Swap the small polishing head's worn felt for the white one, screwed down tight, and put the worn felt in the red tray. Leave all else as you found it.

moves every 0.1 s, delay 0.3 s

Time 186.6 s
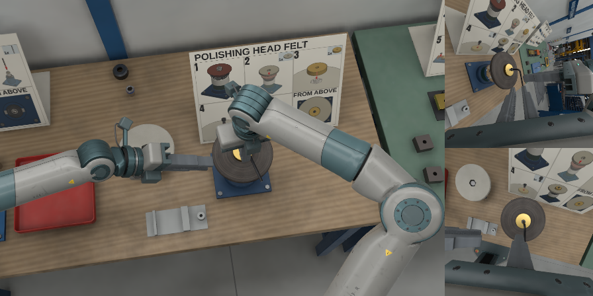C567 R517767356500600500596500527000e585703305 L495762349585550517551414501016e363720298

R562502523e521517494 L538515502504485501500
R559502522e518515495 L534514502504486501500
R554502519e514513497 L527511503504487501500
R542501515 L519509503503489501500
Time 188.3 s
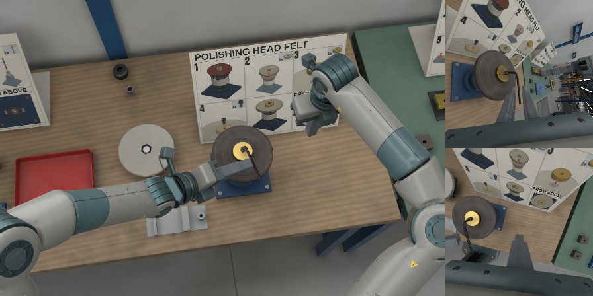C567 R556767372500600500596500527000e600712299 L517771352575549544551414510016e416680285

L506503501502500503500
L512508504503501505500
L515510505503501505500
L512508505
L506504503
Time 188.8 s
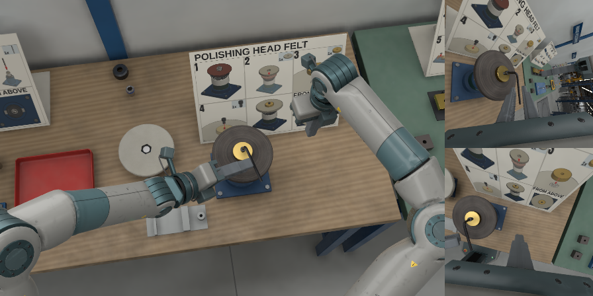C567 R556767371500600500596500527000e600712299 L518772352574550545551415509016e417680285

hold
hold
hold
L500499498500500500484
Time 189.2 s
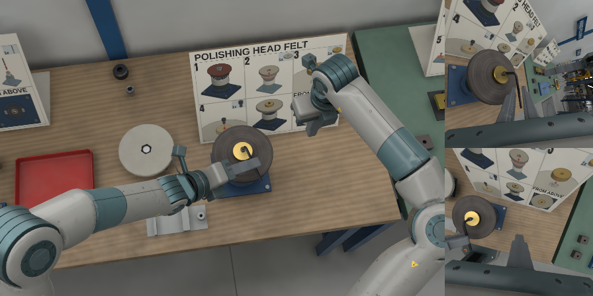C567 R556767372500600500596500527000e600712299 L522775354572552545555417507016e424681285

hold
hold
hold
hold
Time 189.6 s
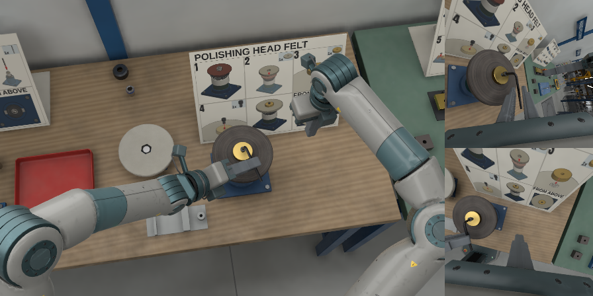C567 R556767371500600500596500527000e600712299 L522775354572552545555417507016e424681286

L499498498
L499496498
L500494498
L500492498501500500500
R499498498 L500491497
L500491497
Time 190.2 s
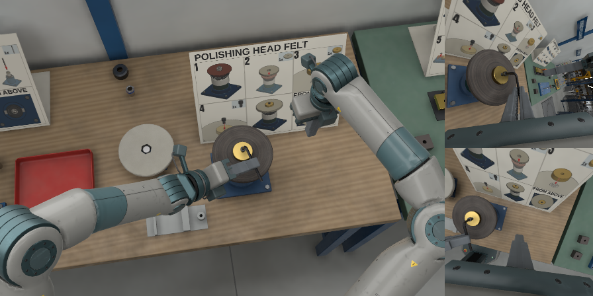C567 R556767372500600500596500527000e600712299 L522775354572552545555417507005e424681285

L500489497
L500490497
hold
hold
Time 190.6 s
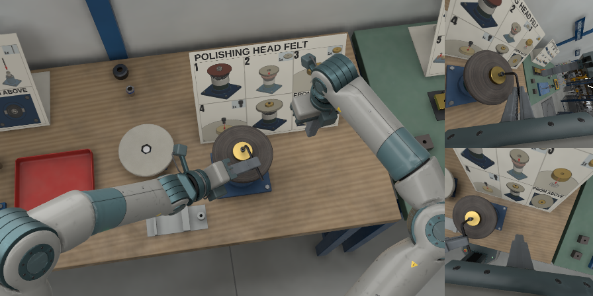C567 R556767371500600500596500527000e600712299 L523772354572552546555417507005e424680284

hold
hold
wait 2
L498499499
hold
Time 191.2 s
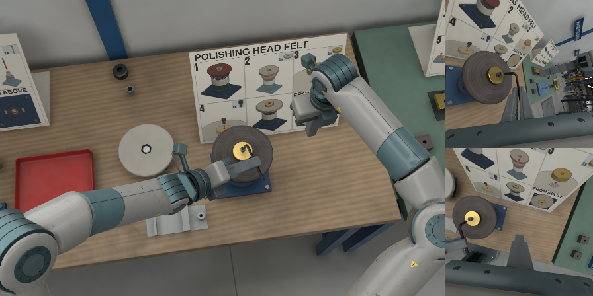C567 R556767371500600500596500527000e600712299 L523770353572552546555417507005e423679283

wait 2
R499499499500500500540 L488499494502505506500
R499499499500500500540 L475500489505510512500
R499498498500500500540 L458501483508517520500
R498498498500499500533 L445501478511522526500
L437502476513526531500
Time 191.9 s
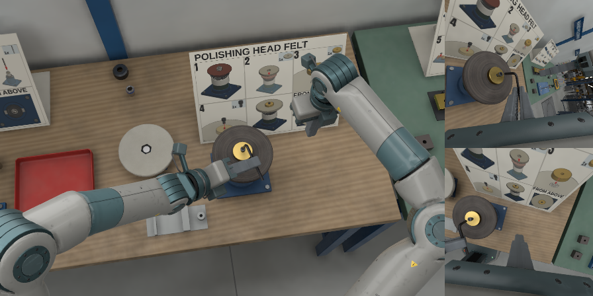C567 R556767371500600500596500527001e600712299 L522770353572553545557418505005e422679283

R498499499500500500500 L434503475514528534500e429517505
R492499498 L436509475515530536500e445516503
R484500497500502500500 L439515476515531537500e466509500
R473500495500503499500 L445525476515531538500e489501497
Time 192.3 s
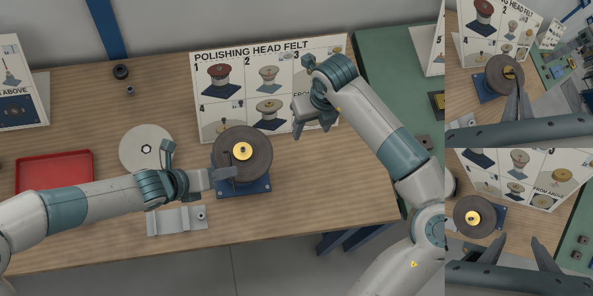C567 R556767371500600500596500528066e600712299 L506771347565567536576437481005e402679283

R464500493500504500500 L450533477515531538500e508493495
R456500492500504500500 L455544478515531538500e528488495
R452501492500504500500 L461551479515530537500
R449501492500504500500 L467557480514529536500e555492505
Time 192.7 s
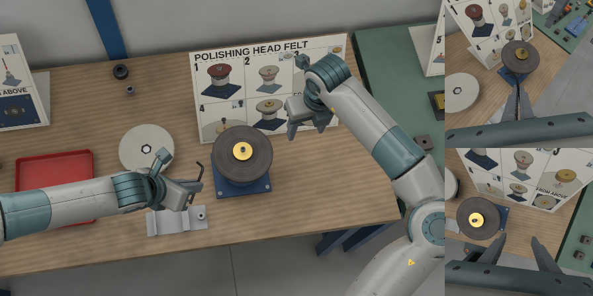C567 R551767371500600500597500526066e598711300 L485776339543585530580479444005e388682282

R449502492500504500500 L473559481514527534500e559503514
R449505492500504500500 L479558484513525531500e563512520
R451509493500505501500 L484553486511523527500e557521525
R460515493500504501500 L490542490508517520500e538528529
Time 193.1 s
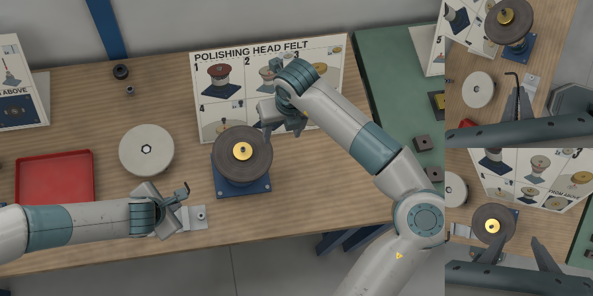C567 R536768369500600500598500521066e591708304 L471793332515592536555522419005e401677280

R470519494500503501500 L494533493506511513500e517533532
R482519496 L497527496503506506500e501535531
R490516498 L498523497e497530526
R496509498 L499515498e498520516
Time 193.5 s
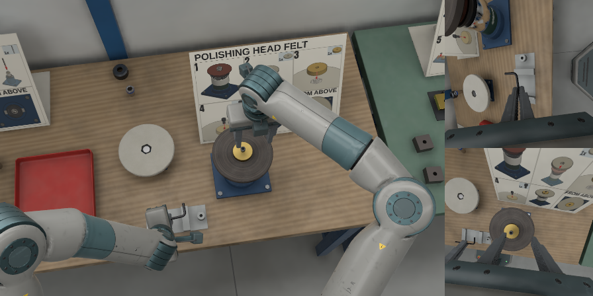C567 R520771366500600500599500516066e582705309 L465812327496588546519546414005e419683288

Le499510508
R500500498
hold
hold
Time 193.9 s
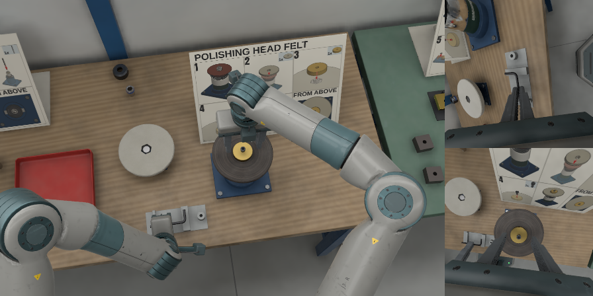C567 R515777366500600499599500514066e580707311 L464820326494587549512549414005e420692296

hold
hold
R499508498 L500502499
R499516498501501499500 L500505499500499501500
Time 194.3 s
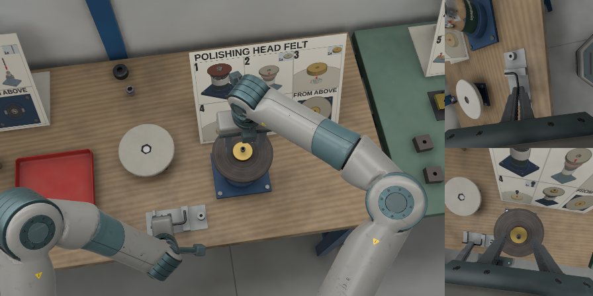C567 R515777366499600500599501515066e581707311 L464821326494587549512549414005e420693297

R499522499 L500507500
R499521499e499507504 L500507500
R499514499
R499506498500500500460 L499502498500500500510
